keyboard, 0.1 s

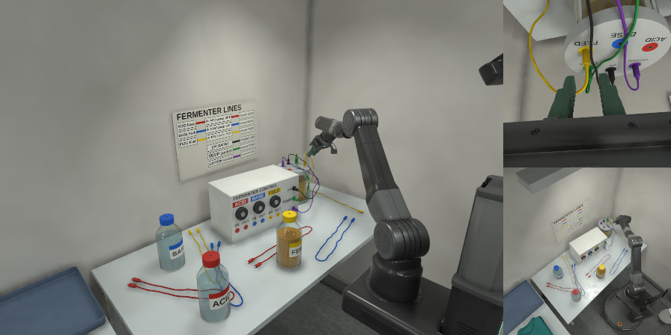R 315 495 1588, -38 75 54, -82 0 -57, 27. Base. Camera 1537, -1 33 94, 100 3 0

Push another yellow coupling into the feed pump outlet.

> d6 f1 s10 k2 l2
